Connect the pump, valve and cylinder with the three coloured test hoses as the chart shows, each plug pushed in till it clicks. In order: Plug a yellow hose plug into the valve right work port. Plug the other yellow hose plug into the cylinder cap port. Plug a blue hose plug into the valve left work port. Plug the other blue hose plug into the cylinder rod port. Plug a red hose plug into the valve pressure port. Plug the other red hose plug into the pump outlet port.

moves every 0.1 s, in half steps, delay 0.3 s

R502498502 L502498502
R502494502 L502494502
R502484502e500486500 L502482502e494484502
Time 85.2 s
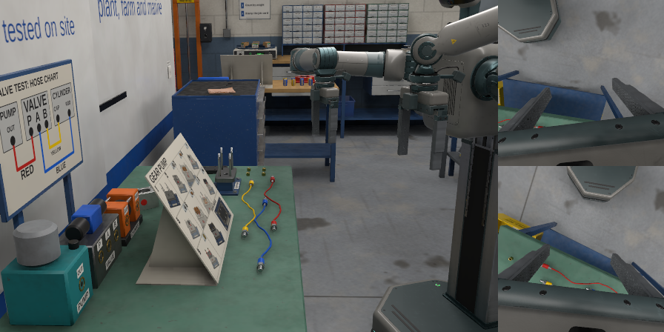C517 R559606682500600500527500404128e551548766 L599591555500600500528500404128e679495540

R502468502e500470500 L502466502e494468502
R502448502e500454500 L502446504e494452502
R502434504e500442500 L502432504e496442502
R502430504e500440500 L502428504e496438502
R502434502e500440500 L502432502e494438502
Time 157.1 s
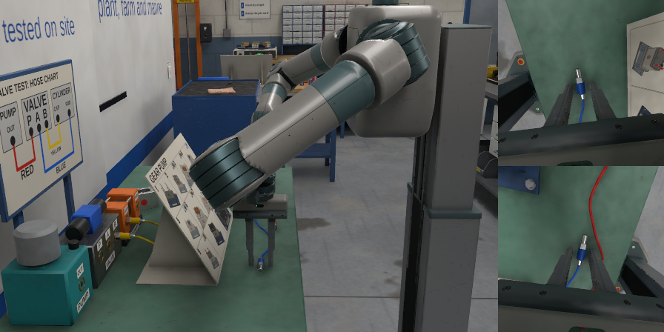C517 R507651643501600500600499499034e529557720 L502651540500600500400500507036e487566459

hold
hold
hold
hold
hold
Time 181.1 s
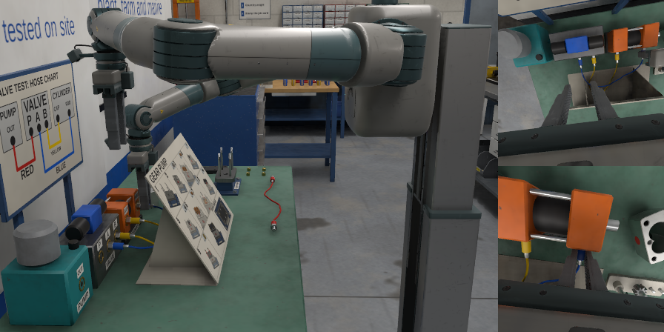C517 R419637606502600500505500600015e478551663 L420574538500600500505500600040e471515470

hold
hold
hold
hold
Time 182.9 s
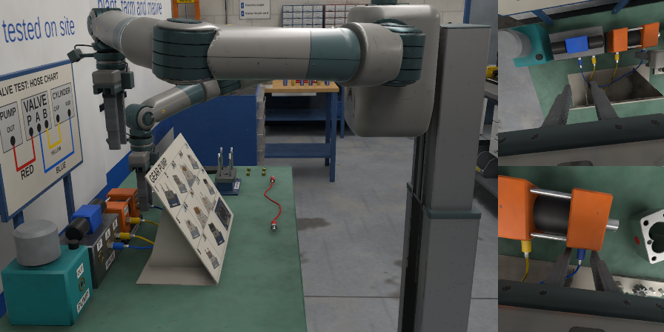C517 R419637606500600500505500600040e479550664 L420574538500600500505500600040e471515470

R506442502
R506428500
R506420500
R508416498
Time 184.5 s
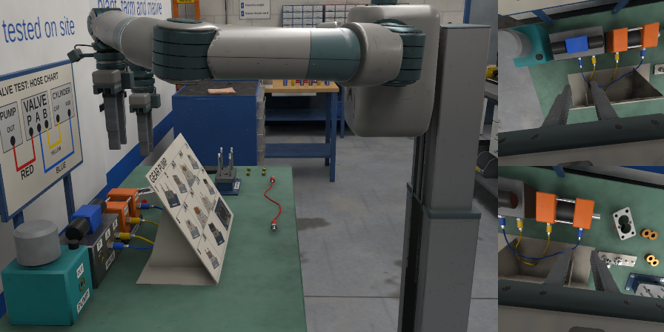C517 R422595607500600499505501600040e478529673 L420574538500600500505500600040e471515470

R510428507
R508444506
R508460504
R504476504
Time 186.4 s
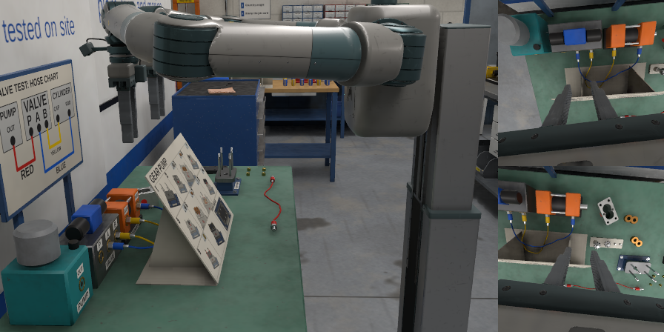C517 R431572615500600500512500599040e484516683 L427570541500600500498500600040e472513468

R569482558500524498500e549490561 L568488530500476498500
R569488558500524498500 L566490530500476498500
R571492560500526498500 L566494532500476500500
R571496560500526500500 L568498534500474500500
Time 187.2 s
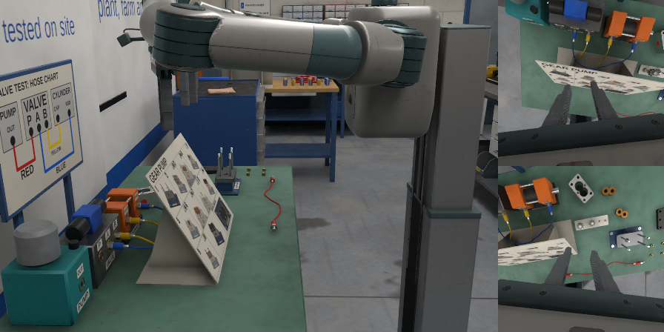C517 R451566633500600500537500593040e499513704 L447566550500600500474500597040e472509470

R570516566500530498500 L570516542500470500500
R572518566500530498500 L570518544500470500500
R570520566500532498500 L568520546500468500500
R570522566500532498500 L566522546500468498500
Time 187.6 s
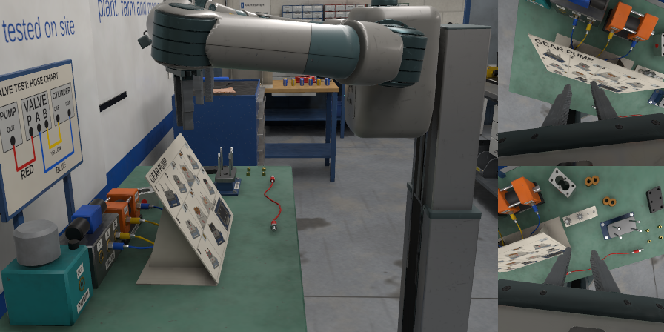C517 R462567643499600500551501586040e510515714 L457567556500600501459499591040e470510473

R566524566500532500500 L566524546500468498500
R566526566500532500500e590510545 L564526544500470498500e487502551
R565528564502530500500 L564528546500470500500
R565530564502530498500 L562530545500470500500
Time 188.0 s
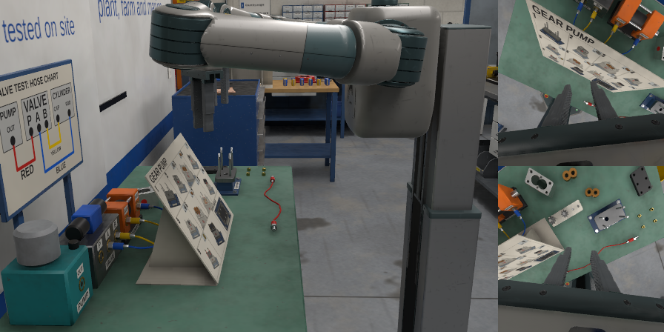C517 R472570653500600499564500577040e523517723 L467570563500600500445500583040e468510480

R563530562500530498500 L562532545502468500500
R561532561500532498500 L560532543502468500500
R557532559500532500500 L558532541502470500500
R555532557500530500500 L554534539500470500500
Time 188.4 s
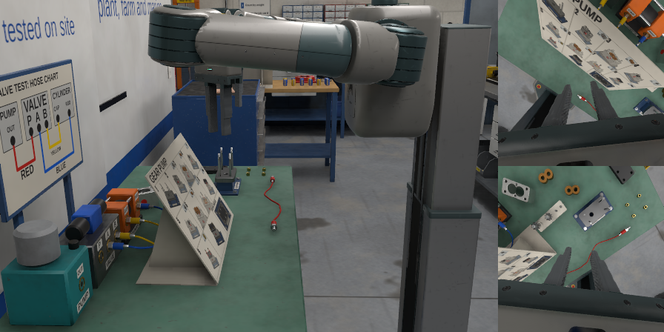C517 R482575664500600500576501565040e538519730 L477574571500600500432500573040e466510488

R553534555500530500500 L554536537500470500500
R551536553502530500500 L554538537500470498500
R549542553502532500500 L552542537500470500500
R549548553502532500500 L552548537502468500500
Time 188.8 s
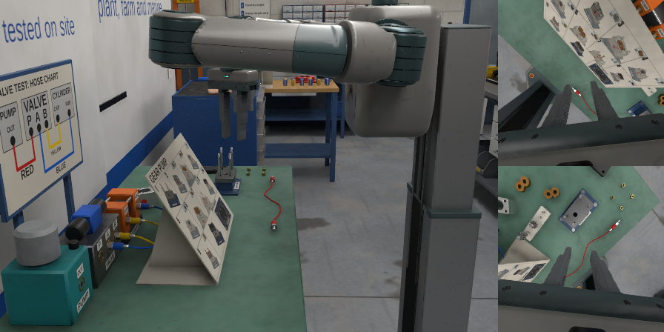C517 R491580674500600499586500551040e553521735 L486580578500600500420499560040e464512497

R549556553500534500500 L554556537502468500500
R549562553500534500500 L552562537502466500500
R547568553500534500500 L552568535500468500500
R545572551500532500500 L550574535500468500500
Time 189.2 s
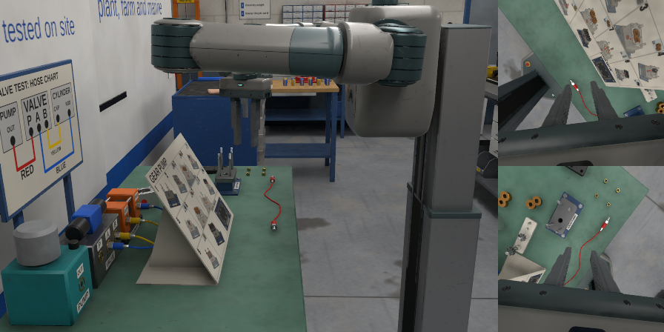C517 R499587684500600500594500534040e566523737 L494587585500600500411500545040e463516507

R544576546500530500500 L546576533500470500500
R540578540502528500500 L543580528502472500500
R536580536502522500500 L537580524502478500500
R530580530502518500500 L533582520502482500500
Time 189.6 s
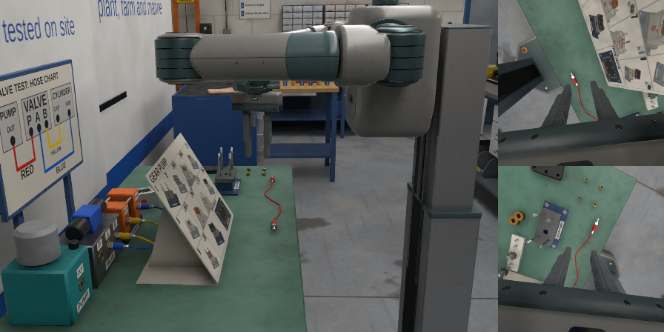C517 R506596691500600499598500518040e578523737 L501596590500600500405500530040e463523517

R525580521500512502500 L525580517500486500500
R521580515500508502500 L521582515500488500500
R517582513 L517582513
R515584511500504500500 L518584509502492500500
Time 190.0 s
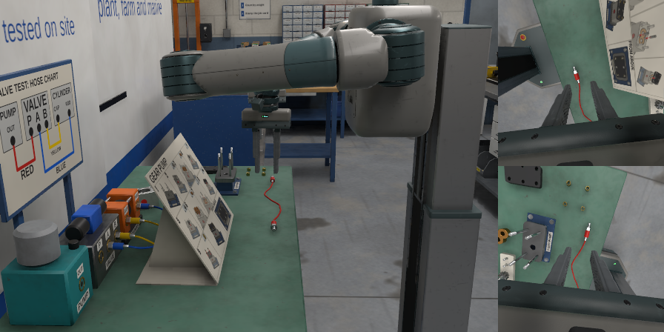C517 R511609698500600500600500504040e585522737 L507608595500600500401500516040e464533524

R514586509 L516588507
R510586507 L514588507502494500500
R510582505 L510586505
R508576502 L508578502
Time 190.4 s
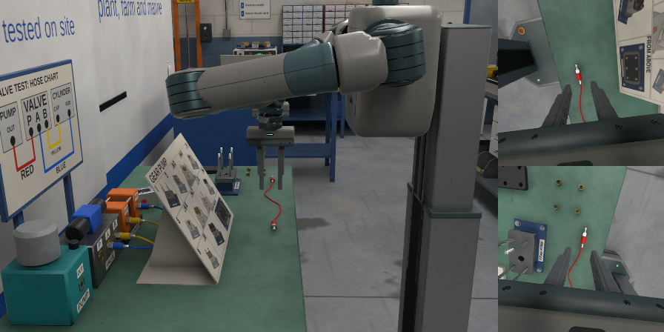C517 R515624702500600499600500499040e585523737 L511623598500600500400500509040e466543527

R506562500 L506564500
R504546500 L504548500
R502528498
hold
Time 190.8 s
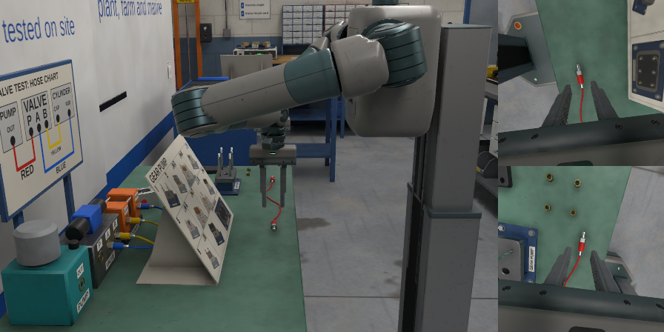C517 R516637703501600499600499499040e580525737 L512637599500600500400500507040e469553528

L502504498
hold
hold
hold
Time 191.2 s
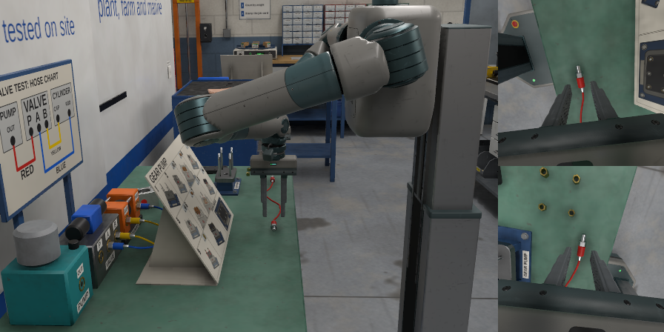C517 R516643703500600499600500499040e577527737 L513643600500600500400500507040e470557528

hold
hold
R500496498 L500498498
L500498496
hold
R500498498
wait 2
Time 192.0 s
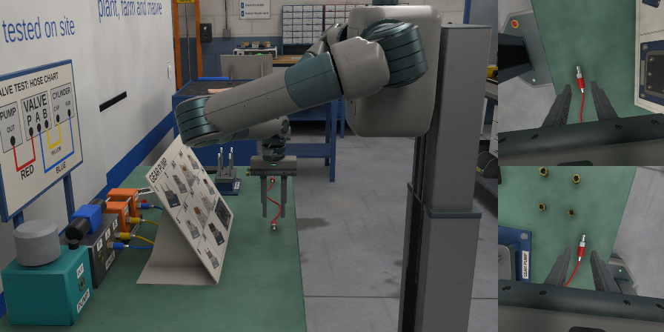C517 R516644703500600499600500499040e577527737 L513643600500600500400500507040e470558528

R502500496 L502502498
R502504496 L502504498e502496506
R502510494 L502510498
R502516494 L502516498
R502522494 L502522498
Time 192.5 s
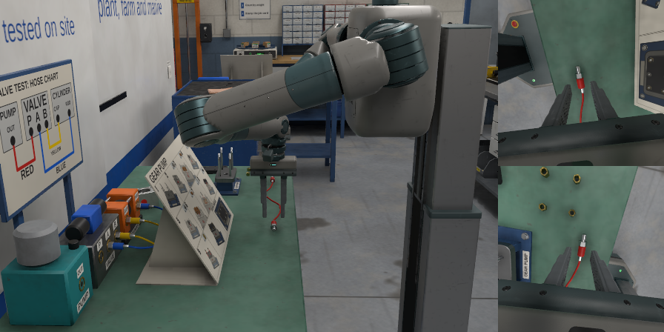C517 R516644703500600499600500499040e577527737 L512643599500600501400500507040e470558528

R500524496 L502524496
R502524496 L502524496
R502522496 L502522496
R502516494 L502518496
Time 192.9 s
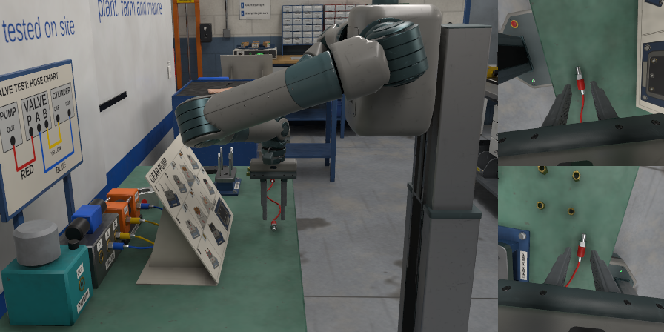C517 R516646702500600499600500499040e575528737 L513645599500600500400500507040e471558528

R502512496 L500514496
R502506496 L500508498
hold
hold
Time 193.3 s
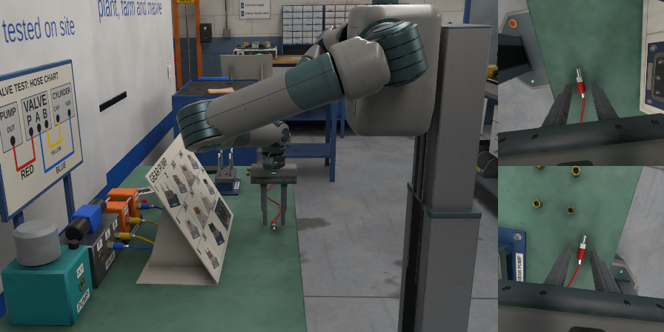C517 R516650702500600499600500499040e573530737 L513649599500600500400500507040e471561528

hold
R502498498502502500460 L502498498500500500460
hold
hold
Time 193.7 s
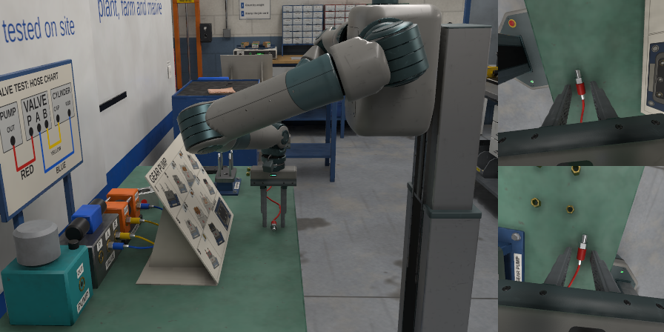C517 R516651702500600499600500499040e572530737 L512651599500600500400500507040e472561528

R500498498500500500500
hold
hold
hold
hold
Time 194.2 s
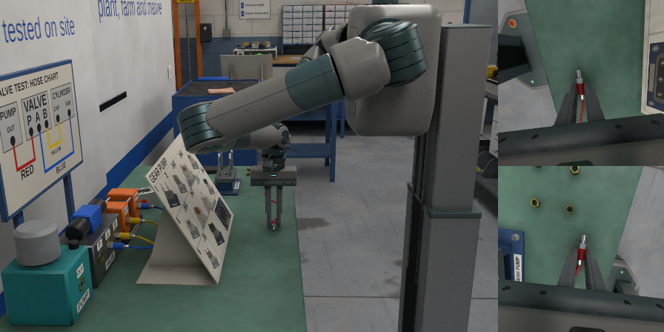C517 R516651702500600500600500498015e572530737 L513651599500600500400500507015e472561528

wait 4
R500486496 L500486498
R498472494500498502500 L496474496
R495450490 L492452494500502500500
R491434483500496502500 L488436491500504500500
R487418475500494500500 L487418489500508502500
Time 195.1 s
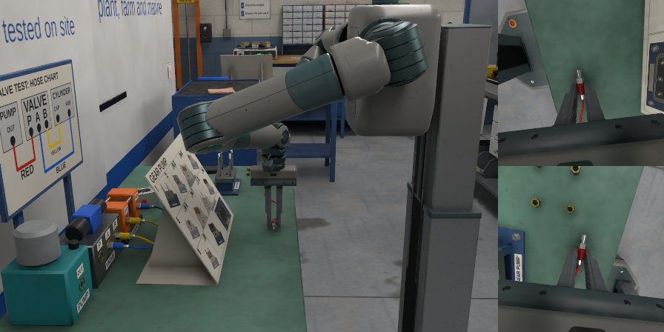C517 R516650702500600500600500498015e572530737 L512650599500600500400500507015e472561528

R484408469500492500500 L483408487500508502500
R480406465500490500500 L481408483498510500500
R478408461500488500500 L477410481498510500500
R476416455500486500500 L475418477498512500500
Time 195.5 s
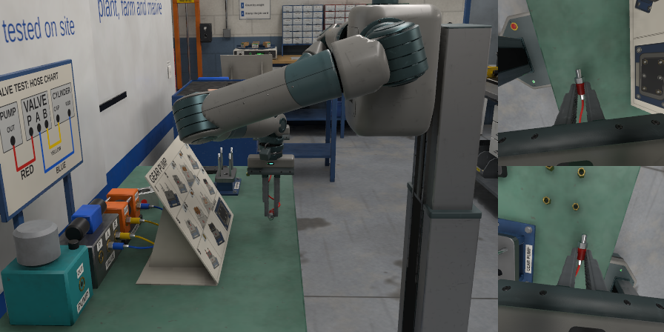C517 R514641699499600500600501500015e575528737 L510640598500600501400500509015e469555526

R477422449500486498500 L473424473500514500500e482430469
R473426440500484500500 L474428467500516500500
R472430434500484500500 L472432462500518500500
R470432428500482500500e438504497 L472434458500520500500
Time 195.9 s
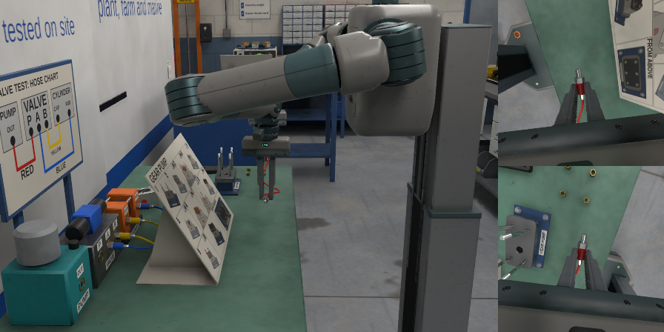C517 R510627693499600500600501507015e576526737 L507627595500600500401500515015e466545523

R468436422500480500500 L468436454500522500500
R466438418500478500500 L469438448500522500500
R467440414500476500500e405500487 L467440444500522500500
R465442410500476500500 L467442440500524500500
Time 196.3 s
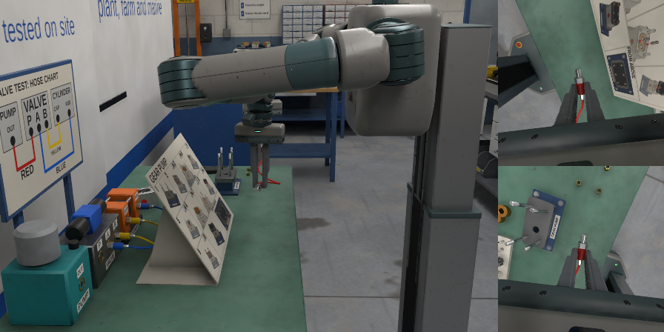C517 R507618685499600500599501514015e570527737 L503618590500600500403499523015e464535517

R463444408500476500500 L465444438500526500500
R463446404500474500500 L465446436500528500500
R463448402500474500500 L465448436500528500500
R464450398500472500500e374490455 L466450434498528500500
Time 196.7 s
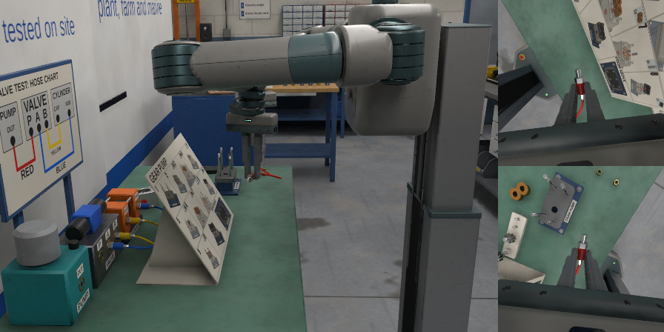C517 R500607670499600500596501528015e556527735 L497607581499600500407499536015e463526506

R464452396500472500500 L466452434498528500500
R464454398500472500500 L466454434500528500500
R463454400500472500500 L464456434500528500500
R463454402500472500500e385478434 L464456434500528500500
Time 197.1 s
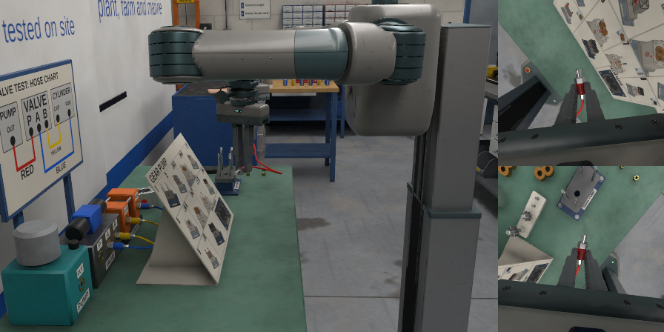C517 R494599655499600500591501541015e538526730 L491599571500600500413500550015e464519494

R463454402500472500500 L466458434500528500500
R463456402498472500500 L466458434500528502500
R465458404498472500500 L468460434500528500500
R465460404500472500500 L467460436500528502500
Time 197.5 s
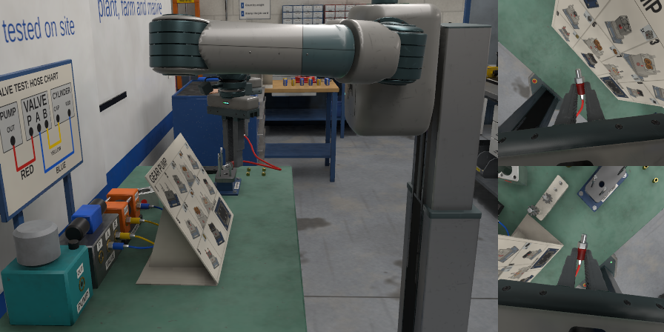C517 R488593640500600500584500554015e520524721 L485593561500600500422500563015e467514481

R465460404500472500500 L467460438500528500500
R465458404500472500500e419472415 L467460438500530500500
R467460404498472502500 L467460438500530500500
R469462404498470502500 L467462438500530500500
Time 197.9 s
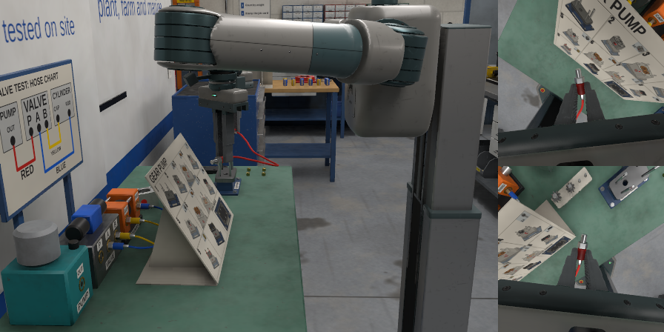C517 R482587625500600500575500566015e504520709 L480587552500600501433499574015e472510469

R469464404500470502500 L469464438500530500500e535484444
R467464404500468500500 L469464438498530502500
R467464402500468500500 L469464438498530502500
R467466402500468500500 L469466438498532502500
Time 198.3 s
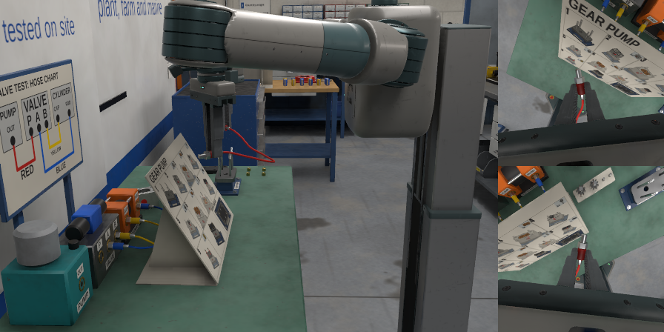C517 R477581610500600500564500577015e492516696 L474581542500600501445499584015e477508458

R469466402498468502500 L467468438500532500500
R469468402498468502500 L467468436500532500500
R469470402498468502500 L467468436500532500500
R469470402500466502500 L469470436500534500500
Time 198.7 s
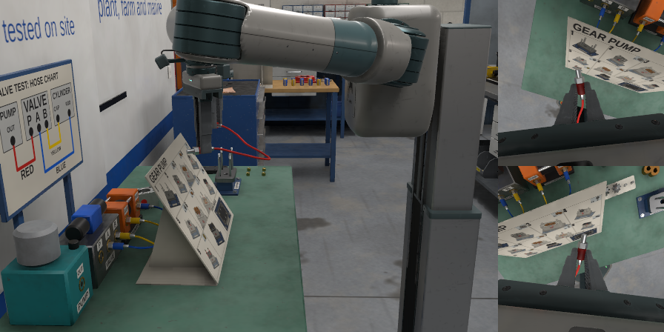C517 R472575595500600500549500587015e483513681 L469576532500600500460500592015e483506450

R469472402500466502500 L470470434500534500500
R469472402500466502500 L470472434500534500500
R469474402498466500500 L469474436500534502500e534498464
R471476408498468500500 L471476440498532502500
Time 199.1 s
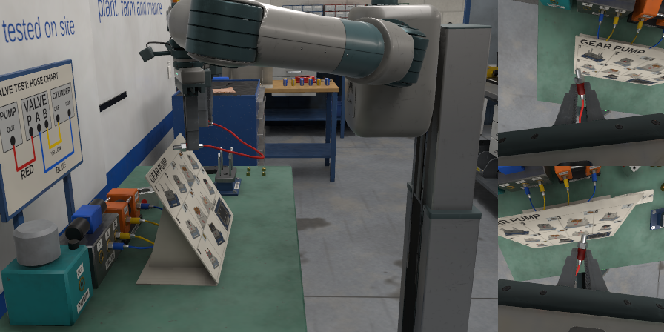C517 R467571580500600500533500594015e476510666 L464571522500600501477499597015e489506442

R474480418498470502500 L473480446498530502500
R480484435498476502500 L478484459498524500500
R487488453500482502500 L486488469500518500500
R492492471 L493492484
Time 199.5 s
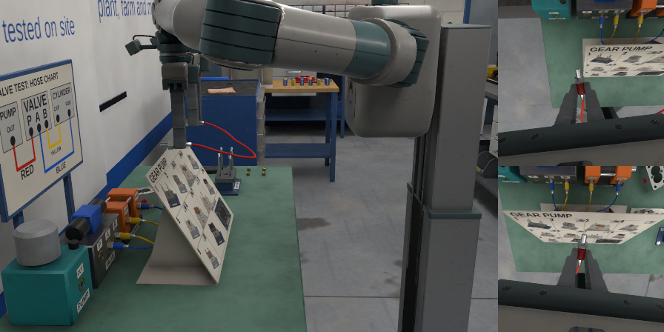C517 R462567565501600500516500599015e472508651 L459568512500600501495499600015e495506436

R497494488500494502500 L498494492
R500496496
hold
hold
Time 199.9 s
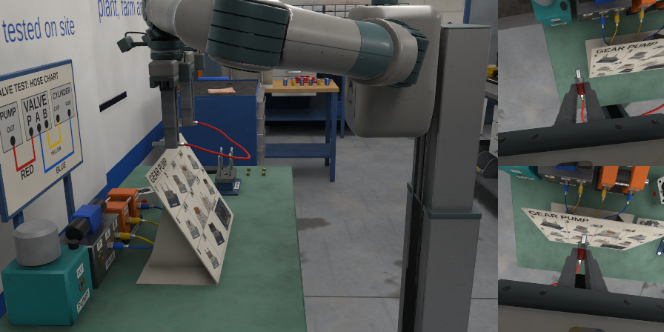C517 R459566557500600500506500600015e471507641 L456566507500600501505499600015e497506433

hold
L502498502
R504498502
R504498506 L502498506
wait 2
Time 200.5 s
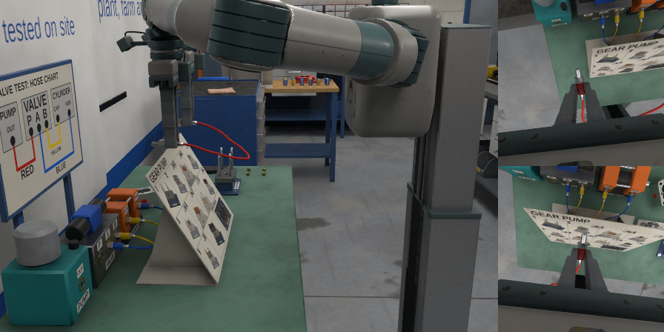C517 R459566556500600500505500600015e471507641 L456566507500600501505499600015e498506433

hold
hold
hold
B500503500
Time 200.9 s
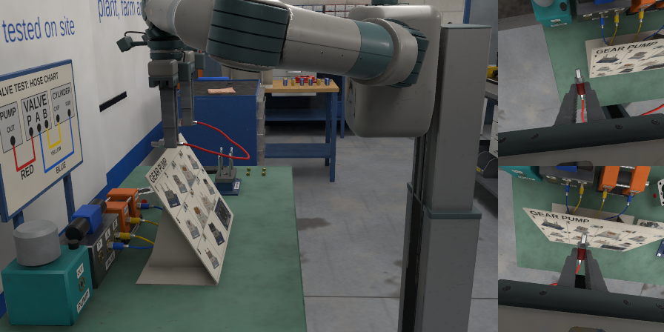C517 R459566557500600500505500600015e471507641 L456566507500600501505499600015e497506433

B500513500
B500527500
B500541500
L503500488 B500551500
B500556500
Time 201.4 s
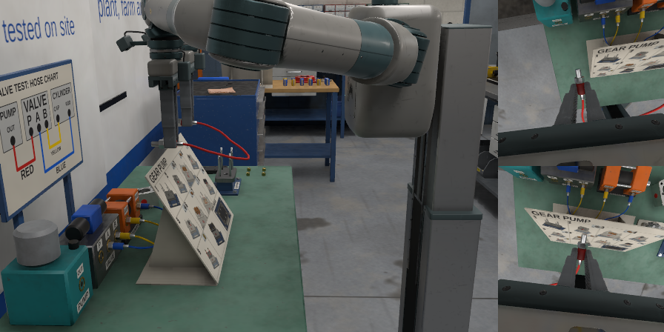C517 R459566555500600499505501600015e471507639 L456566505500600500505500600015e497506431

B500557500
B500554500
B500546500
B500535500
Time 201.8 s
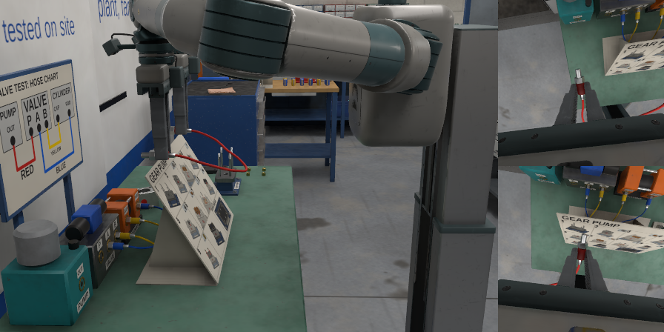C517 R458566532500600500505500600015e470507620 L455566482500600501505499600015e496506412

B500521500
R504498508
hold
hold
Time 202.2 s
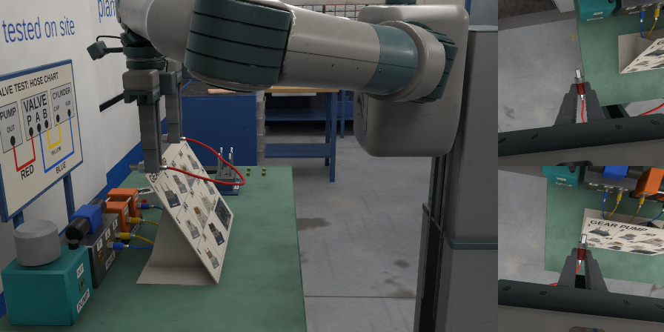C517 R457566514500600500505500600015e469507601 L454566465500600501505499600015e495506393

hold
hold
L502500494500500500500
hold
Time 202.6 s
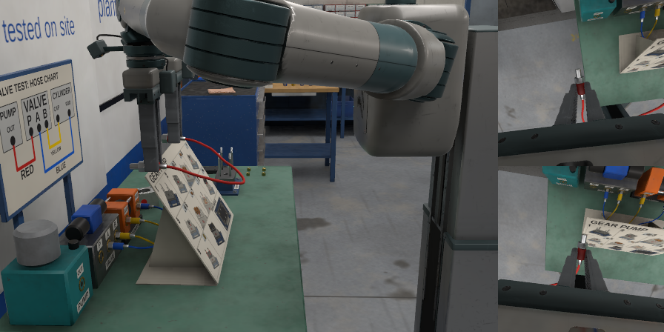C517 R457566516500600499506501600015e469507599 L454566466500600500505500600015e494506391

hold
hold
hold
hold
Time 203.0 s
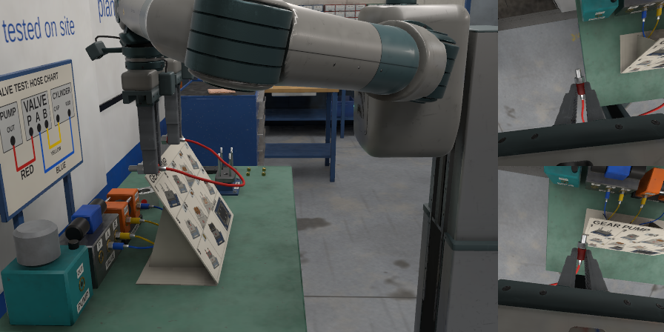C517 R457566514500600500505500600015e468507598 L454566464500600501505499600015e495506390

hold
hold
hold
R494498504 L494498504
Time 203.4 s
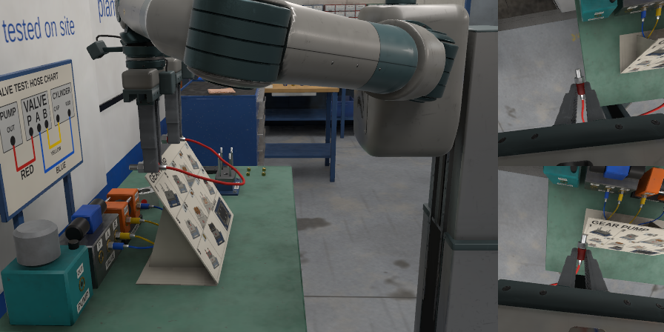C517 R457566515500600500505500600015e469507599 L454566465500600500505500600015e495506391

R482498505 L482498505
R466500504 L464498502
R452500503 L450498501
R438502503 L436500500
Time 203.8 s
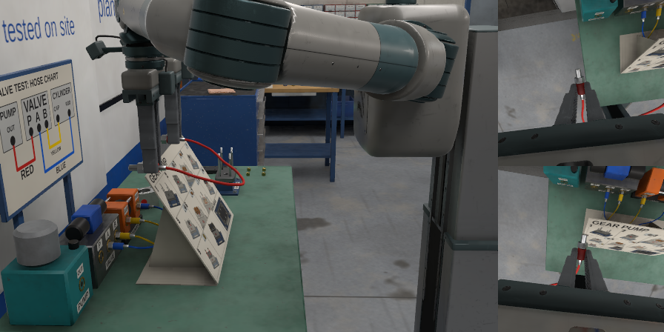C517 R456566514500600500505500600015e469507599 L453566465500600500505499600015e495506391

R430502502 L428502502
R426504504 L426504502
R428504504 L428504504
R432506504 L434504504e470500534
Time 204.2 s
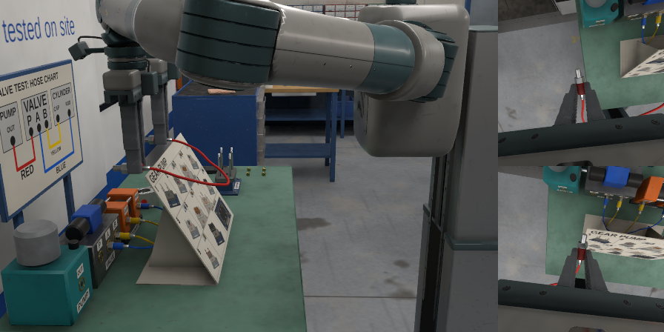C517 R448566514500600500505500600015e468508597 L445566465501600501505499600015e492506393

R438506505 L440506505
R444508505 L446508503
R450510505 L450510503
R458512504 L456512504
